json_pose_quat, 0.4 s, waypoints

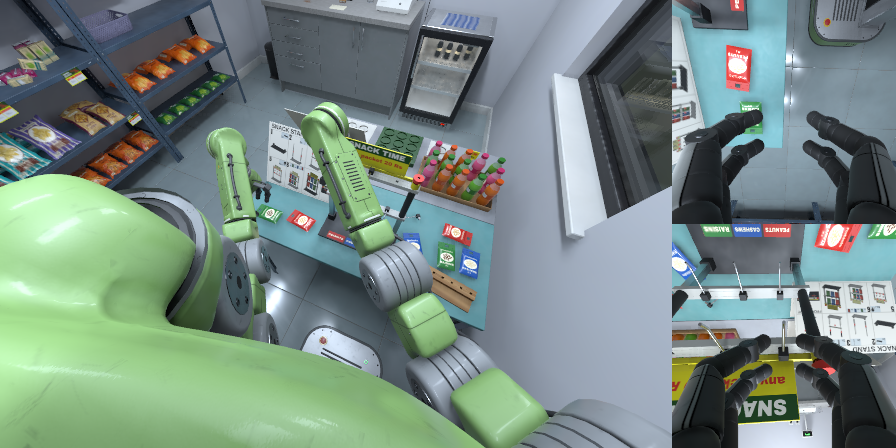R 570 219 420, 50 5 -86, -3 100 4, 25, tips 19 -21 146, 18 20 146, -18 21 146, -18 -22 147. L 404 464 288, 0 0 -100, -100 0 0, 45, tips 18 31 146, 18 -30 146, -18 -30 146, -18 30 146. Base. Camera 95 30 921, 47 20 -86, 40 -92 0
{"right": {"position": [0.570, 0.219, 0.420], "rotation": [0.261, -0.011, 0.965, 0.024], "gripper": 0.025, "thumb": [0.019, -0.021, 0.146], "index": [0.018, 0.020, 0.146], "middle": [-0.018, 0.021, 0.146], "ring": [-0.018, -0.022, 0.147]}, "left": {"position": [0.404, 0.464, 0.288], "rotation": [0.001, -0.708, 0.706, -0.001], "gripper": 0.045, "thumb": [0.018, 0.031, 0.146], "index": [0.018, -0.030, 0.146], "middle": [-0.018, -0.030, 0.146], "ring": [-0.018, 0.030, 0.146]}, "base": [0.000, 0.000, 0.000]}

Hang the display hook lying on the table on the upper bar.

{"right": {"position": [0.564, 0.219, 0.425], "rotation": [0.261, -0.010, 0.965, 0.025], "index": [0.018, 0.021, 0.146], "middle": [-0.018, 0.021, 0.147]}, "left": {"position": [0.404, 0.463, 0.288], "rotation": [0.002, -0.709, 0.706, 0.001], "ring": [-0.018, 0.029, 0.146]}, "base": [-0.001, 0.000, 0.000]}
